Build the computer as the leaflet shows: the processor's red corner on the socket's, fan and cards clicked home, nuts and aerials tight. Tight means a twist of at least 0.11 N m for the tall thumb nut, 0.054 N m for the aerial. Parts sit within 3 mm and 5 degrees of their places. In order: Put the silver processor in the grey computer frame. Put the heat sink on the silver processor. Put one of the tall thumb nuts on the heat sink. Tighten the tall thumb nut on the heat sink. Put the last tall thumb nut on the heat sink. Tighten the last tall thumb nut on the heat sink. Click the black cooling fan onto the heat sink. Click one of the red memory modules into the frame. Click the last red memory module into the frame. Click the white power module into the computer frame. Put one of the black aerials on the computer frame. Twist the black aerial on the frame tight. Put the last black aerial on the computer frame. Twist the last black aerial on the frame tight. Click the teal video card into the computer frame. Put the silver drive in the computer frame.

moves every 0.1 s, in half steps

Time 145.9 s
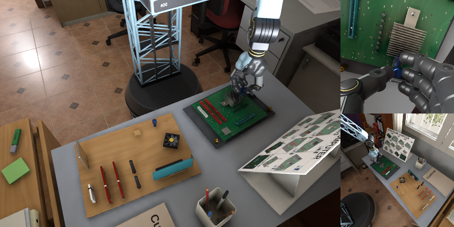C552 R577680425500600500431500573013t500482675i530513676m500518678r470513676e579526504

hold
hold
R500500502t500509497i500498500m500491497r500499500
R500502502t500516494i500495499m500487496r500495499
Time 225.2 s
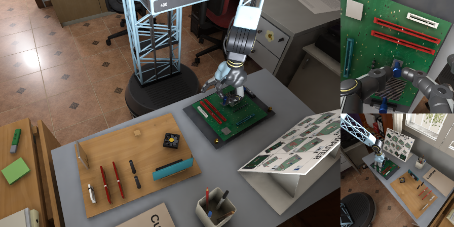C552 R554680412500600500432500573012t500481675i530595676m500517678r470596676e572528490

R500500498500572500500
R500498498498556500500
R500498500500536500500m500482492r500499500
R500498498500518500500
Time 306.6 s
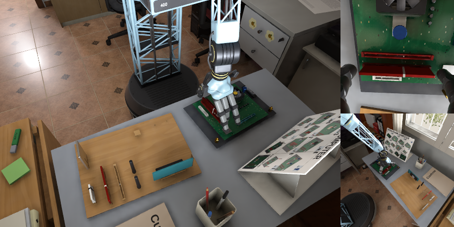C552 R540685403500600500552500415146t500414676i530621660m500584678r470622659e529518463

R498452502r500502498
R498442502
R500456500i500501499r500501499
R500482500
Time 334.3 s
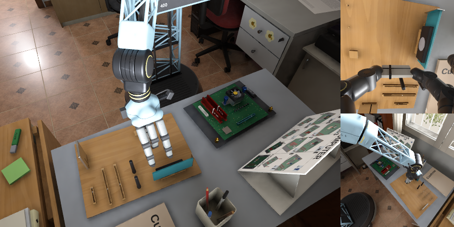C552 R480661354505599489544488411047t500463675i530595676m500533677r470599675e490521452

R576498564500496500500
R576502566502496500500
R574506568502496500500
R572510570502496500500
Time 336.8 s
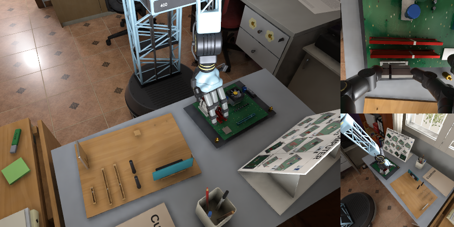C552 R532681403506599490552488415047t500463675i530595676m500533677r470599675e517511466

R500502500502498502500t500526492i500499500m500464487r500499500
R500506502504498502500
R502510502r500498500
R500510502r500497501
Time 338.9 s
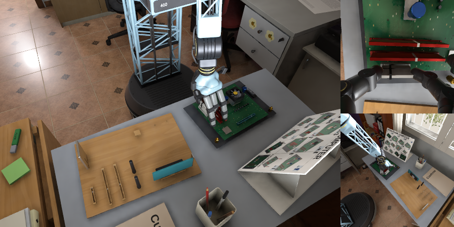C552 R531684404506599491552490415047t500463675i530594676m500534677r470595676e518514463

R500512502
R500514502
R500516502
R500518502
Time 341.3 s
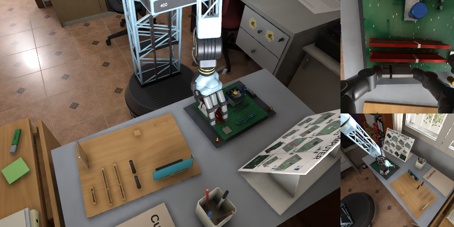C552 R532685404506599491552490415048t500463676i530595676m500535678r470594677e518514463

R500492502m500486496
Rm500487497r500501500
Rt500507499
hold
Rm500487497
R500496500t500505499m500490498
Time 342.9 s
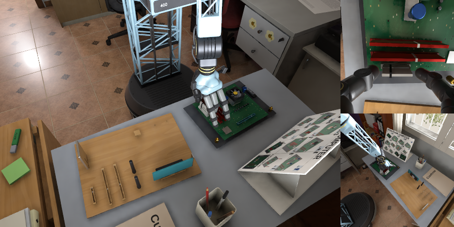C552 R532684404506599491552490416065t500455676i530611667m500543678r470611668e518513464

Ri500511492
Ri500507494r500507494
R500498500i500504496r500504496
R500494500
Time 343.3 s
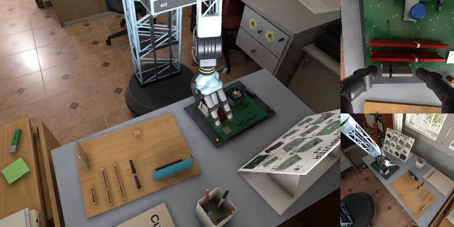C552 R532684404506599491552490416066t500454676i530622659m500544678r470622659e518513464

R498482502
R498470502r500501499
R498452502i500501500
R498442502r500501500
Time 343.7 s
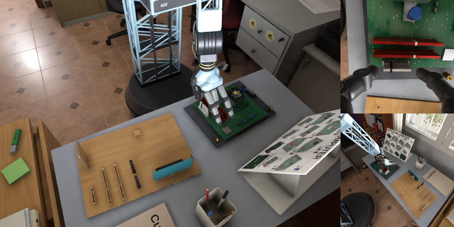C552 R531678404506599491552490416066t500454676i530625657m500544678r470624657e517509467

R498456502
hold
hold
hold
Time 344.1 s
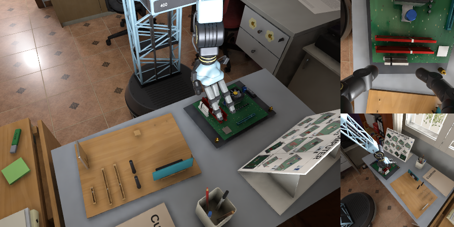C552 R531673404506599491552490415066t500454676i530625657m500544678r470625657e517506471

R496496494500496502500t500502500m500498500
R488492484502490502500t500505500m500494500
R475484471502478502500t500509500m500491500
R463476461502470502500t500511500m500489500
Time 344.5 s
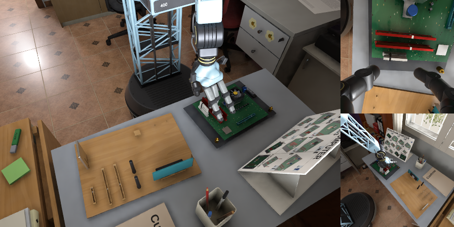C552 R530672403505600492557491418060t500457676i530625657m500540679r470625657e515506470

R455474457502464502500t500512500m500489500
R455474455504462502500t500501499m500498499
R453478453504462502500t500507498i500498502m500488497r500498502
R453480453502462504500t500502500i500499500m500498500r500499500
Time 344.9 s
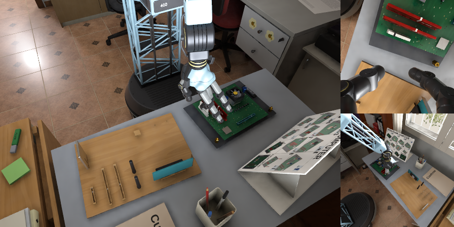C552 R520666393505600496578494438039t500466675i530625657m500529677r470624657e505507467

R451486453502462502500t500504501m500496501e465512479
R453490451500462502500t500503501i500501499m500500501r500502498
R453494449500462502500t500503500m500495499r500504497
R453496451500462502500t500512496i500501499m500481493r500501499
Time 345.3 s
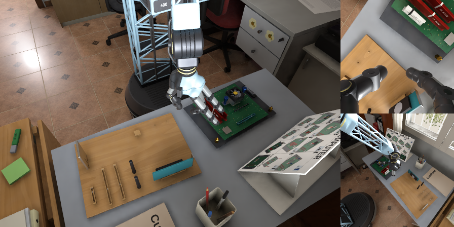C552 R510664383504600498592496462031t500470676i530621660m500525678r470622660e498510462

R453496453500462502500t500502500i500503497m500498500r500503497
R453496453498462500500i500504496m500506502
R453498451498462500500i500505496
R453496449498464502500
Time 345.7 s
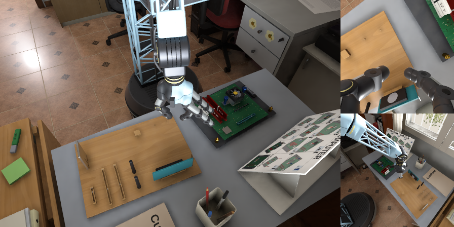C552 R501663375504600499599496485025t500474675i530620661m500522677r470624657e489514457

R453498449500462502500i500504496
R453500451500462502500i500502498
R451502453498462502500i500501499
R451502453498462502500
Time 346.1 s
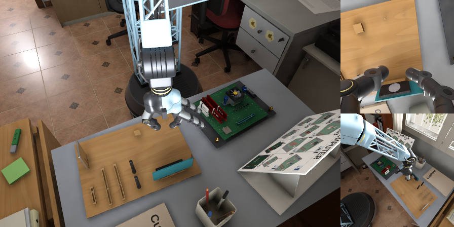C552 R490663363503600500599498516029t500473676i530625657m500525678r470625657e481520452

R453500453498462500500
R451500451500462500500
R449498453500462502500
R449498453498462502500
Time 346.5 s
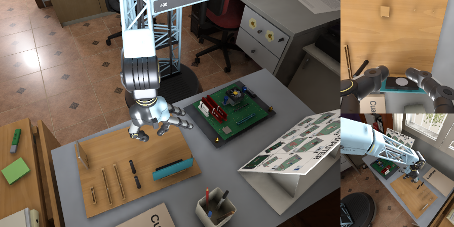C552 R480663353502600501591498542029t500473676i530625657m500525678r470625657e472528448

R451498451498464502500
R451498449498464502500
R453498449498462502500
R455500451498462502500
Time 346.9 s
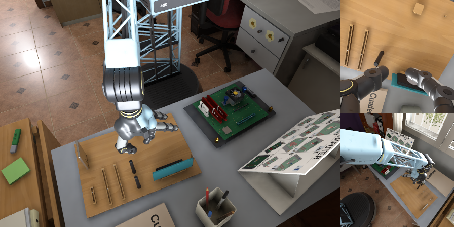C552 R470663343501600500576499565029t500473676i530625657m500525678r470625657e465536444

R461510457500466502500
R469528467500472502500
R481552478498484500500
R490566490
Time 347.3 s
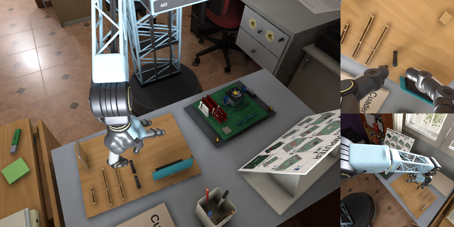C552 R463668336500600501562499579029t500473676i530625657m500525678r470625657e461546439

R496560496
R500544500
R500532502
R500530502
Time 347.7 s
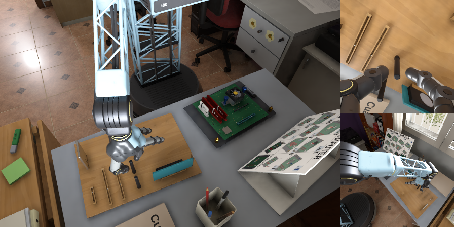C552 R463678336500600500562500579029t500473676i530625657m500525678r470625657e460552437

R502526500
R502518500
hold
hold
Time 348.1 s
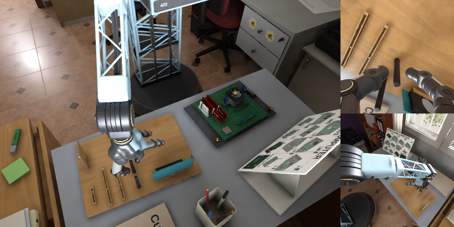C552 R463682336500600500562500579029t500473676i530625657m500525678r470625657e460554436

hold
Rt500502500m500498500
Rt500505500m500495500
R498500500
Rt500505500m500495500
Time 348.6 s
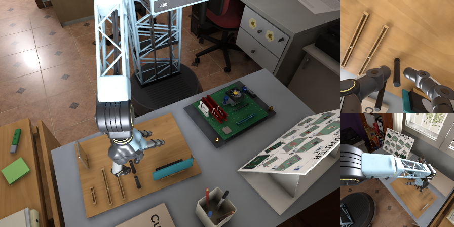C552 R463682336500600500562500579021t500477676i530625657m500521678r470625657e460554436

Rt500505500m500495500
Rt500505500m500495500
Rt500505500m500495500
Rt500505500m500495500
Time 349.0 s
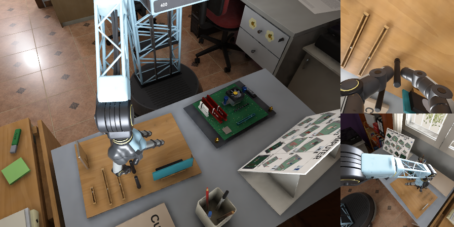C552 R463682336500600500562500579009t500483676i530625657m500515678r470625657e460554436

Rt500505500m500495500
Rt500502499i500499501m500496498r500499501
Rt500506497i500494505m500489495r500494505
Rt500510495i500493506m500483492r500493506
Ri500492506r500492506
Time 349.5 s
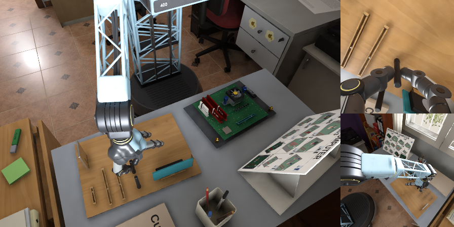C552 R463682336500600500562500579007t500484676i530622659m500514678r470621660e460554436

Rt500511496i500492506m500483493r500492506
Rt500510496i500492506r500492506
Ri500492505r500492505
Ri500492505r500492505
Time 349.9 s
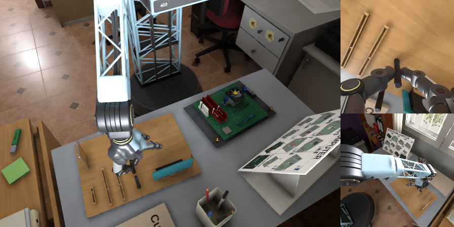C552 R463682336500600500562500579006t500484675i530611668m500514678r470610668e460554436

Ri500492505r500492505
Ri500492505r500492505
Ri500492505r500492504
hold
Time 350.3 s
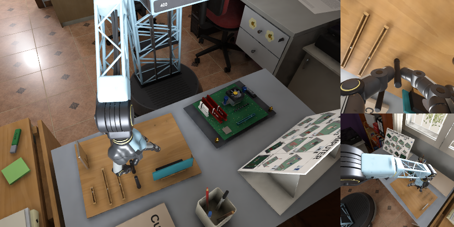C552 R463682336500600500562500579006t500484675i530601674m500514678r470600674e460554436

Ri500496502r500495502
hold
R500498500
R500496500
R502492500i500499500r500498501
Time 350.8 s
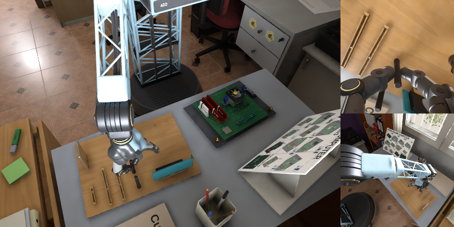C552 R463682336500600500562500579006t500484675i530597676m500514678r470596676e460554436

R502488500
R502484500i500498500
R500478500
R500472502
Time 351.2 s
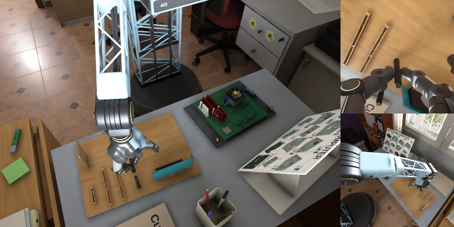C552 R463679336500600500562500579006t500484675i530594676m500514678r470594676e460552437

R502466502
R506462504
R518454510502498500500
R534448519502494500500
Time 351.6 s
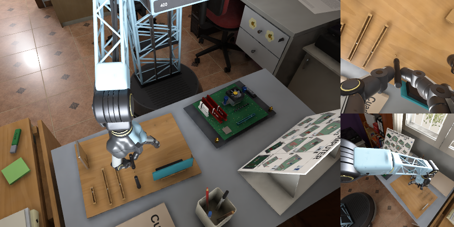C552 R464673336500600500562500579006t500484675i530594676m500514678r470594676e461547439

R559458531500488500500
R579476542500484500500
R593490548500482500500
R597492550502480500500
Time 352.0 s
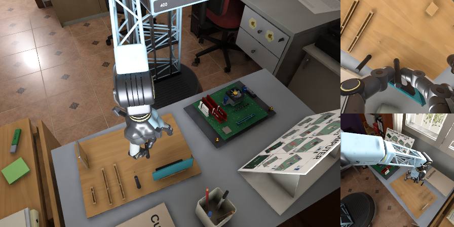C552 R479665344500600499553500585006t500484675i530594676m500514678r470594676e467536443

R597492550502480500500
R597492550502480500500
R597494552500480500500
R597494550500480500500
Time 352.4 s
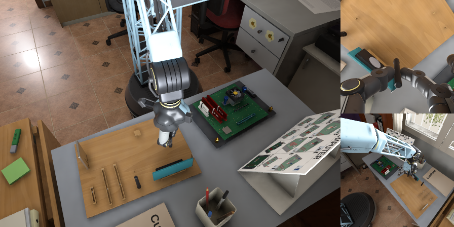C552 R499664354500600500541500591006t500484675i530594676m500514678r470594676e474529447

R595494550502480500500
R597492550502478500500
R597494550500474500500e544478513
R599498548500472498500
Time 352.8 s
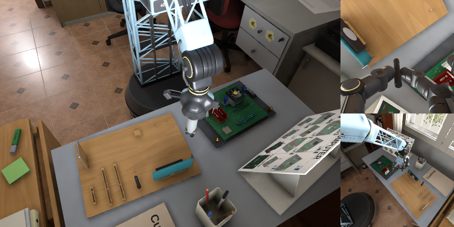C552 R519663364499600500525501597006t500484675i530594676m500514678r470594676e483524450

R597500548502470498500
R593504550502470500500
R595502550500470500500
R599500550500470500500
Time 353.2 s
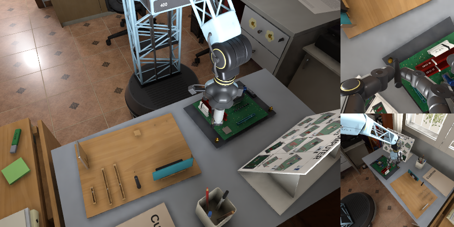C552 R536663373500600500507500600006t500484675i530594676m500514678r470594676e491522451

R597500550502470500500
R599502550502470498500
R599502548500470498500
R599502548500470500500
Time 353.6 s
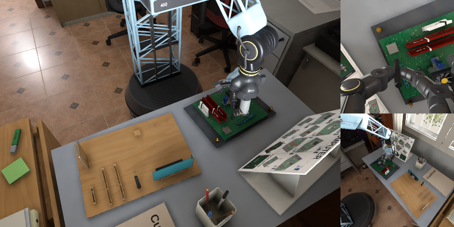C552 R559663384500600500483500599006t500484675i530594676m500514678r470594676e500522452

R599500548500470500500
R597502548500470500500
R597500550500470498500
R599502552500470498500
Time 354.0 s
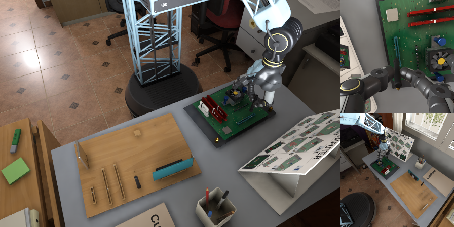C552 R579664394500600500462500593006t500484675i530594676m500514678r470594676e509523452

R601502550500470500500e558510507
R597504548500470500500
R589512542500474500500
R575524534500480498500
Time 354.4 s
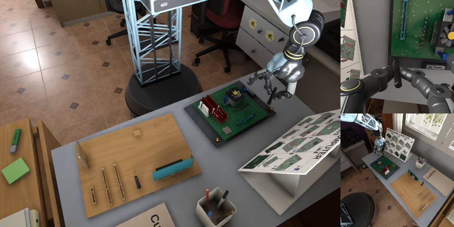C552 R599665403500600500444500583006t500484675i530594676m500514678r470594676e521526453

R548530521
R524530511500496498500
R504524504
R498518502500500500500
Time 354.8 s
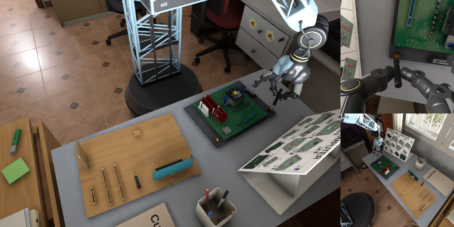C552 R605671406500600500440500580006t500484675i530594676m500514678r470594676e526531451

R498512502
R498508500
hold
hold
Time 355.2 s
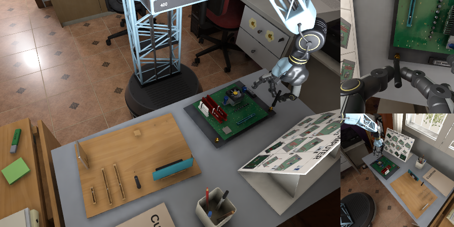C552 R605673406500600500440500580006t500484675i530594676m500514678r470594676e526532451

hold
R498502498502500502500
R496504498506500506500
R498506498
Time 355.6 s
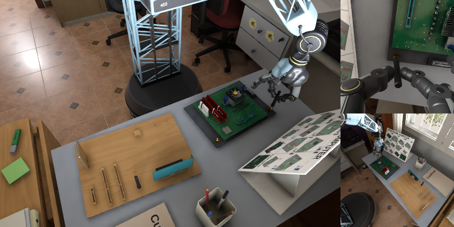C552 R605673406498600503440496580006t500484675i530594676m500514678r470594676e526533450

R500506498
hold
hold
hold
R498502500
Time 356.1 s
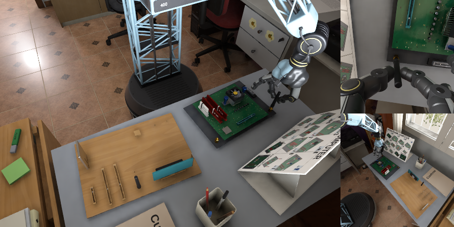C552 R605674406498600503440496580006t500484675i530594676m500514678r470594676e527534450

R498504500
R498506500
R500506500
R500508500
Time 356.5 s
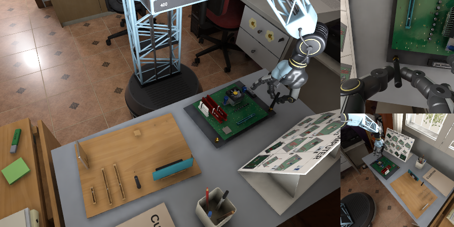C552 R604675406498600503440496580006t500484675i530594676m500514678r470594676e527534449

R500508500
hold
hold
hold
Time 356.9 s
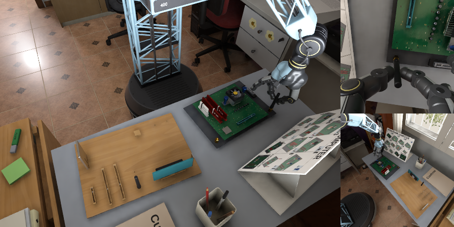C552 R605676406498600503440496580006t500484675i530594676m500514678r470594676e527535449

R498500498500518500500
R498500500500542500500
R498500500500568500500
R498500500500586500500
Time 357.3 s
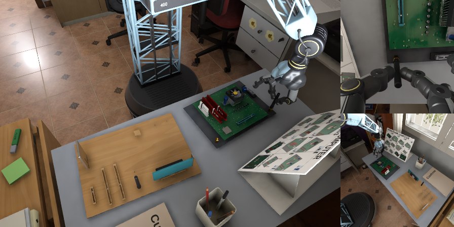C552 R605676406498600503456496590006t500484675i530594676m500514678r470594676e529534451

R498500500500596500500
R498500500500600500500
R498500502500600500500
R498500502500598500500
